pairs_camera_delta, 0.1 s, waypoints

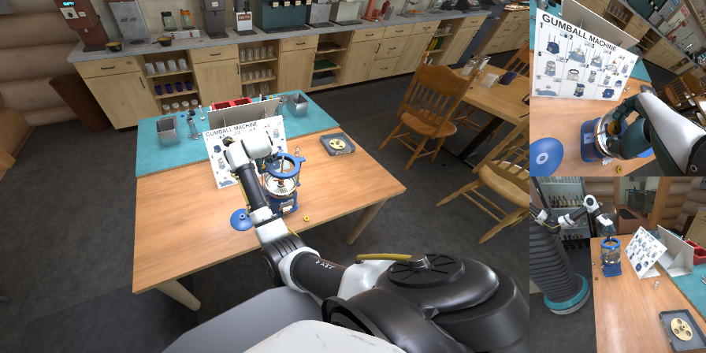R -10 -39 774, -1 67 74, 23 -72 66, 35, tips 15 21 124, 23 71 125, 7 72 125, -10 40 66, -21 39 59. Base. Head -25 48. Camera 839, 0 -67 -74

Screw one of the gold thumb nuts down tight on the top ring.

position x=+0 y=-1 z=+0 rotation rx=+0.4 ry=-36.9 rz=-41.2 grip=+1 thumb thumb_x=-1 thumb_y=+0 thumb_z=+0 index index_x=+0 index_y=+0 index_z=+0 middle middle_x=+0 middle_y=+0 middle_z=+0 ring ring_x=+0 ring_y=+0 ring_z=+0 little little_x=+0 little_y=+0 little_z=+0 | base forward=+0 left=+1 turn_left=+0.0 | head pan=+0.1 tilt=+0.1
